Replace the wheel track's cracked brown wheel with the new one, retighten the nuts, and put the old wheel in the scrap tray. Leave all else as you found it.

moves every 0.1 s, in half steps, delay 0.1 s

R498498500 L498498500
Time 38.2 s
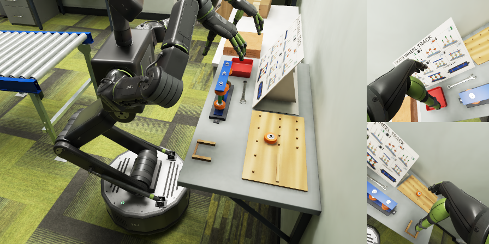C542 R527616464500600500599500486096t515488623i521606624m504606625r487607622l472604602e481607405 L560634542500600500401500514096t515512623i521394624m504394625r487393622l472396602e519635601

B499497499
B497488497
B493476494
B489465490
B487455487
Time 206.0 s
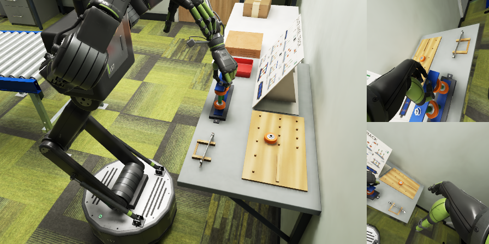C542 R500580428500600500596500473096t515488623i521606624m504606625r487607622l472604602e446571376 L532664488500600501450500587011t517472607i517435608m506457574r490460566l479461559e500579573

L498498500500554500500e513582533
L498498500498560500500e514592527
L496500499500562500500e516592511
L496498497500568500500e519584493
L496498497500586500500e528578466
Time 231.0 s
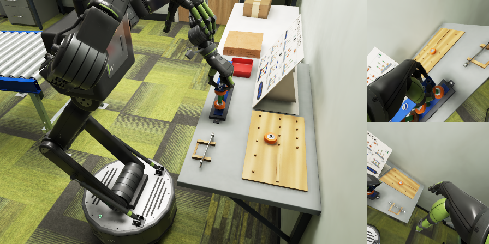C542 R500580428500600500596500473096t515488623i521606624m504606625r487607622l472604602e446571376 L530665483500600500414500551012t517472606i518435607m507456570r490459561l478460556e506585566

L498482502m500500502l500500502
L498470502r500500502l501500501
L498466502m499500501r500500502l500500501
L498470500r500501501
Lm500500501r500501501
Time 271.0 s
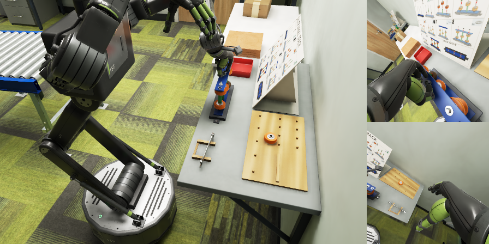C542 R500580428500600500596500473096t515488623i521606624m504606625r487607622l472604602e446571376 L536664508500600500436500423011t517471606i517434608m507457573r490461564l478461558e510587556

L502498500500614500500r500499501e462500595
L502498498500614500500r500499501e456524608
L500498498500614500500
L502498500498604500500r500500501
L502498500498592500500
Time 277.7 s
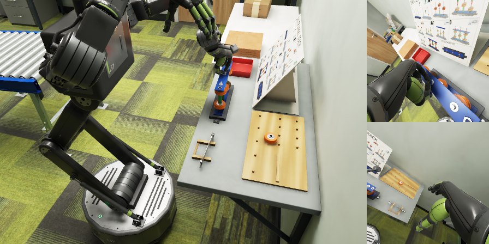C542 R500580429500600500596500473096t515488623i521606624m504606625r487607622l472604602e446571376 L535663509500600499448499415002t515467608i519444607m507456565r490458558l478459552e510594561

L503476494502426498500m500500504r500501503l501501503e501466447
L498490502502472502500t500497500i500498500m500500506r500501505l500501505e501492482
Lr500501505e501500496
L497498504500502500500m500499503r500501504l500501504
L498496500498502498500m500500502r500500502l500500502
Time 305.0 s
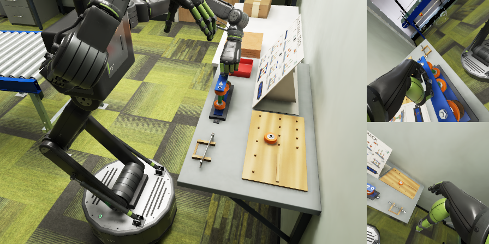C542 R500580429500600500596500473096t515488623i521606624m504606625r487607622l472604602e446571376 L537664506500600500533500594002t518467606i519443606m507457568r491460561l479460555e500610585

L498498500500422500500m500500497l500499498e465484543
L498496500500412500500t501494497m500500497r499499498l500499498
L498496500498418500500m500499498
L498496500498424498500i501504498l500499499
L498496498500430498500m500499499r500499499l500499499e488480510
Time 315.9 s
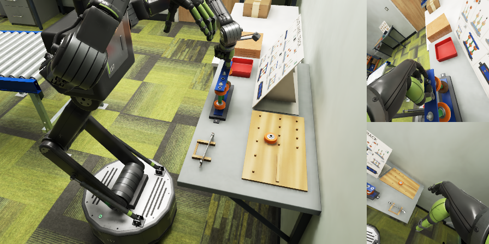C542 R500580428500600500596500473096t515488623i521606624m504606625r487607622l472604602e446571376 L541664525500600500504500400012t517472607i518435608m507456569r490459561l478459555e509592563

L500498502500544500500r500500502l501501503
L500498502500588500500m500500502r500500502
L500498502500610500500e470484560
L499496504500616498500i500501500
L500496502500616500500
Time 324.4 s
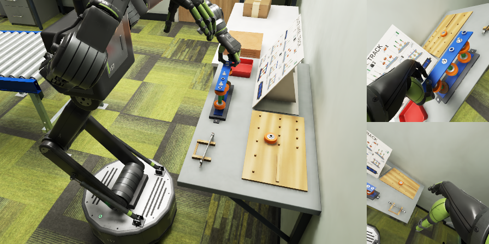C542 R500580428500600500596500473096t515488623i521606624m504606625r487607622l472604602e446571376 L542664525499600500426499567011t517471606i517435608m506456574r490459566l479460560e481599602

L498498498500572500500e513536496
L496500497500576500500e525540486
L497498495498580498500e532538479
L494498497500592498500
L494498497500606500500
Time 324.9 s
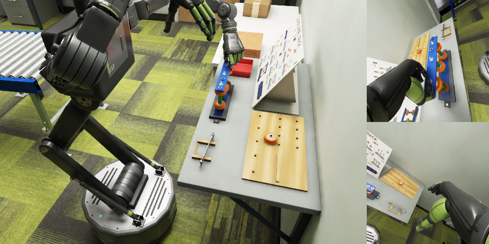C542 R500580428500600500596500473096t515488623i521606624m504606625r487607622l472604602e446571376 L542665525500600500487500599011t517471606i517435608m506456574r490459566l479460560e486608600

L495498493500616500500
L495498493500618500500
L494498497502618500500
L494498499502616498500e557494412
L494498501502616498500
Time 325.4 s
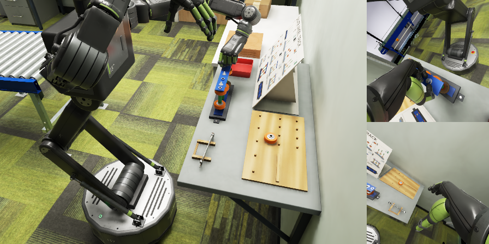C542 R500580428500600500596500473096t515488623i521606624m504606625r487607622l472604602e446571376 L541665524500600499581501559011t517471606i517435608m506456574r490459566l479460560e503611581

L496496501502618498500e538480419
L496498501502618498500e528460430
L498494502504614499500e515448444
L497494504504578499500
L497496504502532498500e505486485
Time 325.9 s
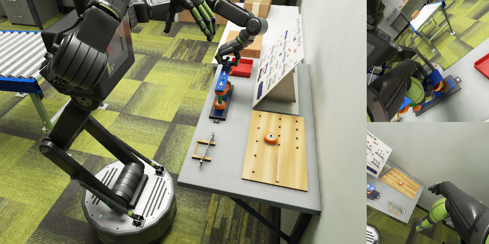C542 R500580428500600500596500473096t515488623i521606624m504606625r487607622l472604602e446570376 L540665524499600499591500459011t517471606i517435608m506456574r490459566l479460560e511604563

hold
hold
L500498500
hold
Lt500496500i501505500
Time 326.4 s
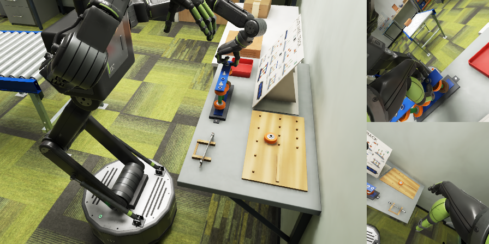C542 R500580428500600500596500473096t515488623i521606624m504606625r487607622l472604602e446570376 L541664525500600499589500454011t517471606i517435608m506456574r490459566l479460560e511602561

hold
L498498500500482500500i501505500
L500498500500438500500t500498500i500504500
L500498498500400500500t500498500i499500500e491508531
L502500500500386500500t500498500
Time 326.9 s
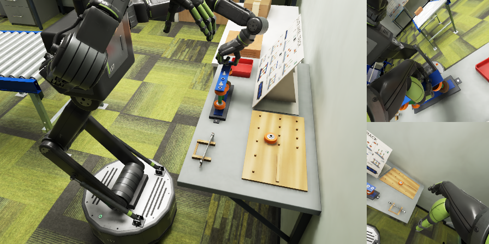C542 R500580428500600500596500473096t515488623i521606624m504606625r487607622l472604602e446570376 L541664524500600500598500482004t517467606i518440608m506456574r490459566l479460560e511603563

L502498500500384500500t500501499i500502499
L500498500500382500500t500499498i501506498m500500499r500500499l500500499e461502579
L500496500500382500500t501496497i502508496m500500497r500500497l500500497
L500496502498382500500t501494497i501507496
L498496502498386500500t502493497i501506497m500500497r500500497e433498586
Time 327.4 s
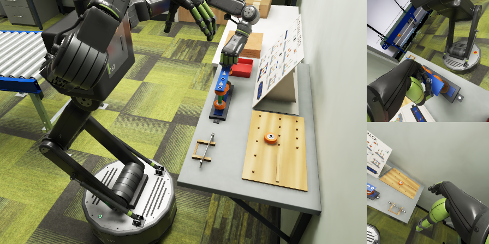C542 R500580428500600500596500473096t515488623i521606624m504606625r487607622l472604602e446571376 L542665524500600501561499579002t517466605i519443607m506456572r490459564l479460558e502604581

L497496504498388498500m500500497r500500497l501499498
L496496501500394498500m500500497l501499498
L494496499498408500500t502493498i501506498m500500497r500500497l501499498e450490543
L494496497498422500500t502494498i501505498m500500497r500500497l500500498
L494496497500428498500t502496498i501504499m500500497l500500498
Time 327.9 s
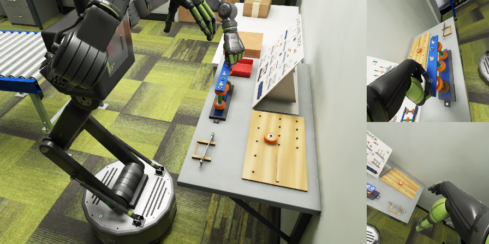C542 R500580429500600500596500473096t515488623i521606624m504606625r487607622l472604602e446570376 L543665525499600500471500596000t517465606i519444607m507456568r490459560l479459555e486603599

L492496497500430498500t502497498i500502499m500500497r500499497l500500498
L493498495500430498500t502498499i500501500m500499498e489504508
L495498495500432498500m500499500r499498499e497516504
L495498495500428498500t502499500i500501500m500500502r499500502l500500501
L495498493502420498500m500501503r500500503l500500502
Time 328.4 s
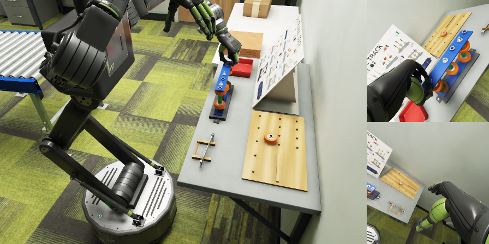C542 R500580429500600500596500473096t515488623i521606624m504606625r487607622l472604602e446571376 L542665526499600500419500558001t516466606i519443608m507455565r490458557l479459552e481603603

L495496493502414498500t502500500i500501500m500501504r500501504l500501503
L497496493502406498500m500500504l501501503
L497498493502396500500i500500499r500501503
L497498493502388498500m500500503l500500502e579484416
L499498494502384498500r500500502
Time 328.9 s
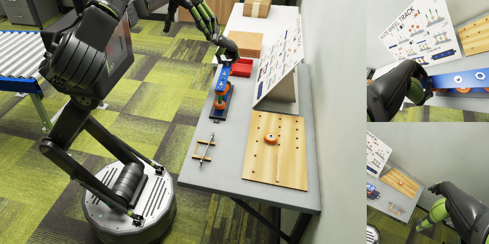C542 R500580429500600500596500473096t515488623i521606624m504606625r487607622l472604602e446571376 L541664527499600499403498475003t516467607i518442608m507456570r490459562l479460556e491602594

L499496496502384498500t502497498i500503499r500500501e566492405
L496498497504384501500t502494497i501505498m500500498r500499498l501500498e554476405
L496496497504382503500t501492496i501507497m500500497r500500497e542454405
L496494497502382500500t501493497i501506498r500500498e531454412
L496494497502418500500t501497499i501502499m500500501r500500501l500500501
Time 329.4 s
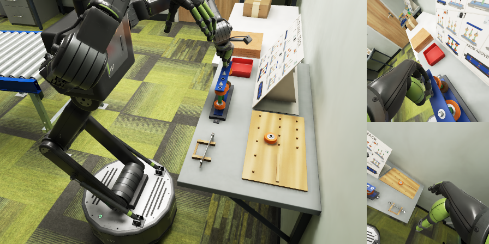C542 R500580428500600500596500473096t515488623i521606624m504606625r487607622l472604602e446571376 L541664526500600499478499403001t517466606i518443608m507456569r490459561l479460555e507596570

L498496498502466500500t501501500i500499500m500500502r500500502
L498496500502492500500t500504501i499497499m500500502
Lt500506501i499496499l500500501
Lt500506500i499494500m500500502r500500501l500500501
Lt500502499r500500502l500500502
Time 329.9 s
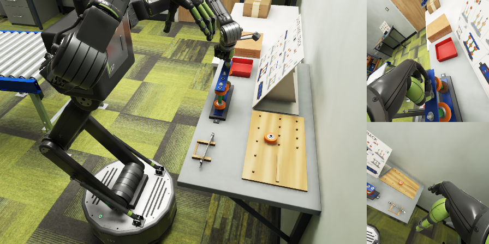C542 R500580428500600500596500473096t515488623i521606624m504606625r487607622l472604602e446571376 L540664526500600500504500400008t517471607i518439607m507457571r490459563l479460557e509594564

Lm500500502
L498498500500502500500m499500502r500500502
L500498502500534500500e494490509
L500500502500580500500l501501501
L500498502498608500500e470482560
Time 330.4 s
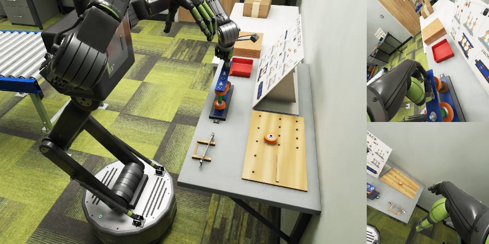C542 R500580428500600500596500473096t515488623i521606624m504606625r487607622l472604602e446571376 L541664526500600500486500401011t517472606i517435608m506457574r490459566l478460559e509593564

L499498504498616500500
L500496502500616500500
L500498500500616500500
L502498498498616500500
L502500498498612500500
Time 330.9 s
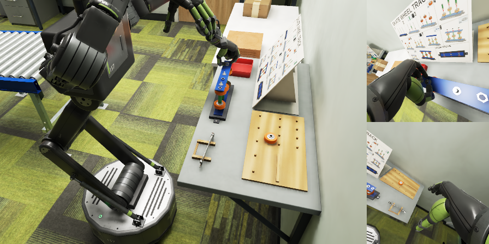C542 R500580428500600500596500473096t515488623i521606624m504606625r487607622l472604602e446571376 L541664526499600500406499466011t517472606i517435608m506457574r490459566l479461560e497593585

L502498498498602498500
L500496498498590498500
L500496498498580500500
L500498498498574500500
L500498498498570500500
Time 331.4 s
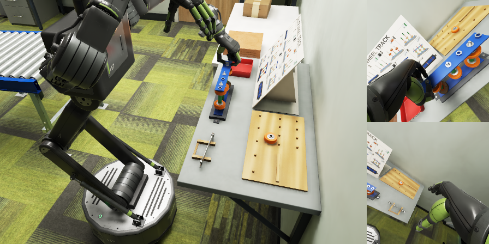C542 R500580428500600500596500473096t515488623i521606624m504606625r487607622l472604602e446571376 L542664525500600501414499551011t517472606i517435608m506457574r490459566l479461560e483600601

L500498498498568500500
L500496498498570500500
L498496498500572500500
L496496497500574500500
L496498497500578500500
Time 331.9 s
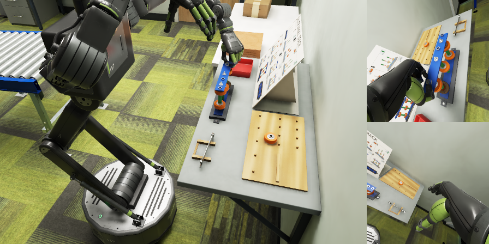C542 R500580428500600500596500473096t515488623i521606624m504606625r487607622l472604602e446571376 L542664525499600500463499593011t517472606i517435608m506457574r490459566l479461560e483602601

L496498497500590500500
L494498497500602500500
L495496495498610500500
L495498495498616500500e568502416
L494498497500618500500
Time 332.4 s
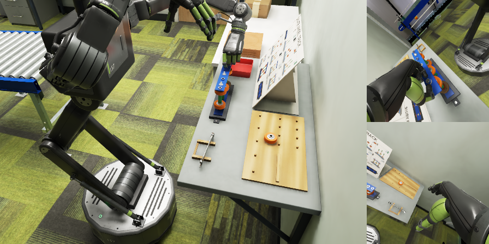C542 R500580428500600500596500473096t515488623i521606624m504606625r487607622l472604602e446571376 L542664524500600499550501587011t517472606i517435608m506457574r490459566l479461560e496605589

L494498499502618498500
L494498499502618498500e544498414
L494498501502616498500
L495496503502618498500e525486435
L497498504502612498500e517478448
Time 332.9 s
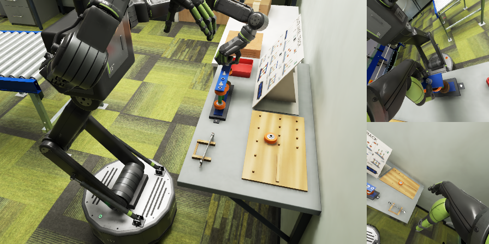C542 R500580428500600500596500473096t515488623i521606624m504606625r487607622l472604602e446570376 L541664524500600498600500496011t517472606i517435608m506457574r490459566l479461560e509605568

L498496502502574498500
L498496502504528499500
L500496502502506498500
hold
hold
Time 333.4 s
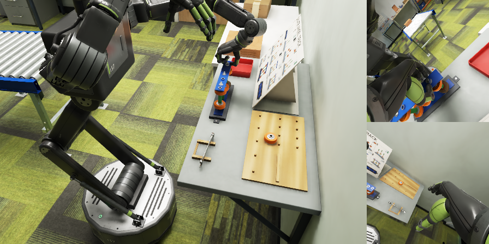C542 R500580428500600500596500473096t515488623i521606624m504606625r487607622l472604602e446571376 L541664525500600499588500453011t517472606i517435608m506457574r490459566l479461560e511602561

Lt501496501i501505500
L496500499500492500500
L496500497500452500500t500496500i500505500e499506508
L498498498500408500500i500504500
L502498500500388500500t500498500e482508548
L502498502500382500500t500498500
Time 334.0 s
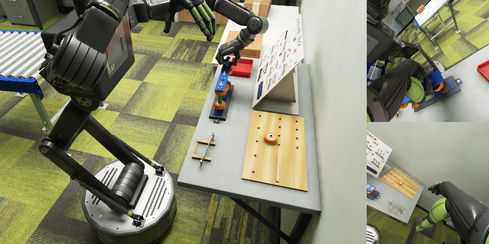C542 R500580428500600500596500473096t515488623i521606624m504606625r487607622l472604602e446571376 L540664524500600500599500486004t517467606i518440608m506457574r490459566l479461560e510603564

L500498502500382500500t501500499i501503498e465502575
L498498500500382500500t501497498i501505497m500500497r500500497l500500498
L500498500500384498500t501494496i501507496
L502496502498384498500m500500497r500500497l501500497e433498588
L500496502498386498500t501492497i501507498m500500497r500500497l501499497
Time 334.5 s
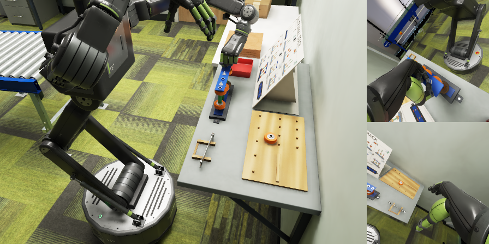C542 R500580428500600500596500473096t515488623i521606624m504606625r487607622l472604602e446570376 L542665524500600501558499581002t517467606i519443607m506457572r490459564l479461558e500604584

L500496502498392500500t501493497m500500497
L498494500498404500500m500500497r500500497l500500498e445492550
L498496500498418498500t501494497i501506497m500500497r500500497l500500498
L498496500498426498500t501496498i501504498m500500497l500500498
L496498497500428498500t501497498i501503498m500500497r500499497l500499498
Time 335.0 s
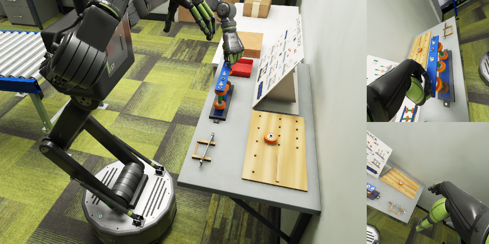C542 R500580429500600500596500473096t515488623i521606624m504606625r487607622l472604602e446570376 L542664525499600500469499595001t517466606i518443608m506457567r490460560l479461554e485602600

L496498497500430498500t501498499i500502499m500499498r499499499
L496498497500432498500t501499499m500499500r499499500l500499500e495508503
L496498497500430498500m500500502r500499501e502514500
L496496497502426498500t501498498r500500501l500500501
L498496498502422500500r500500501
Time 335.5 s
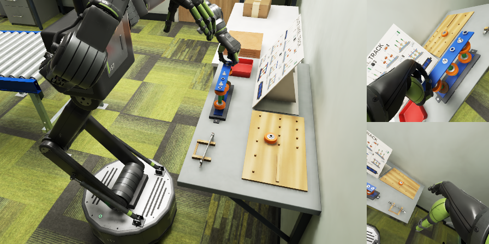C542 R500580429500600500596500473096t515488623i521606624m504606625r487607622l472604602e446571376 L542664526500600500417500556002t517467606i518443608m506456565r490458558l479459553e481603603

L498496498502414500500
L496496497502402498500t501497498m500499500r500499500
L496496497502392498500m500499499r500499499l500499499
L498496498502388498500e575480415
L499496496502384500500
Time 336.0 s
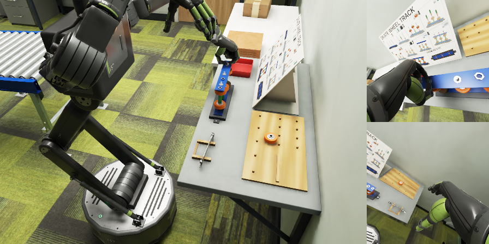C542 R500580428500600500596500473096t515488623i521606624m504606625r487607622l472604602e446571376 L541664526499600499403499474002t517466606i518442608m506456566r490458559l478459553e493601592

L497496495504382501500e565490401
L497498495504382503500e550470403
L496496497502384502500e536454407
L496494497502398500500t501498499i500502499e522462427
L498494498502440500500t500499500i500501500
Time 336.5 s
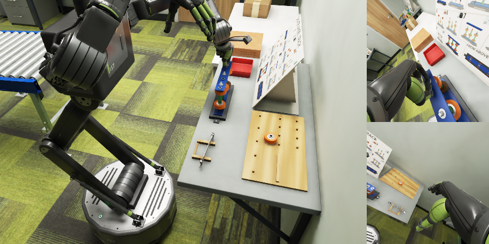C542 R500580428500600500596500473096t515488623i521606624m504606625r487607622l472604602e446571376 L540664526500600499477499403002t517466606i518442608m506456565r490458558l478459553e507594568

L498496500502480500500t500502500i500499500
Lt500504501i500497500
Lt500506500i499493499m500500501r500500501l500500501
Lm500501505r500502503l501502503
Lt501502500i500497499m500500506r500502504l500501503
